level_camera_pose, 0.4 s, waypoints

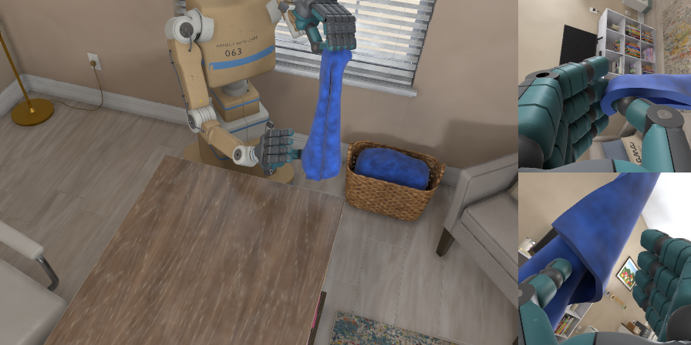R 129 1126 1147, 67 -59 -46, -74 -58 -34, 87, tips 0 -58 180, 43 54 183, 14 54 183, -14 54 183, -43 54 183. L 215 746 1165, 49 30 -82, -44 90 7, 0, tips 0 16 180, 43 -5 183, 14 -5 183, -14 -5 183, -43 -5 183. Camera 2145, 0 73 68, 100 0 0
R532781537567441454426442466087t500500500i500500500m500500500r500500500l500500500 L554686541549530418456590507000t500500500i500500500m500500500r500500500l500500500

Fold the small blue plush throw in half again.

Ri500499500m500501500l500499500 L554686541549530418456590507001t500474487i500510495m500510495r500510495l500510495
